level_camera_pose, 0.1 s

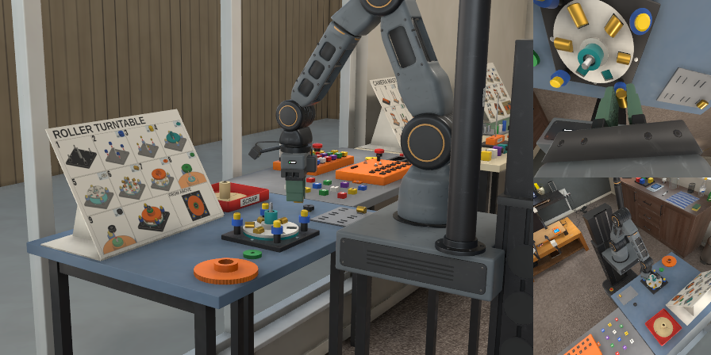R 68 401 1636, 1 100 0, 20 0 98, 17. Base. Camera 496, 0 22 98, 100 0 0
R517600659501600500520500598017 B500500500

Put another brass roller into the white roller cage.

R513604653501600499509501600000
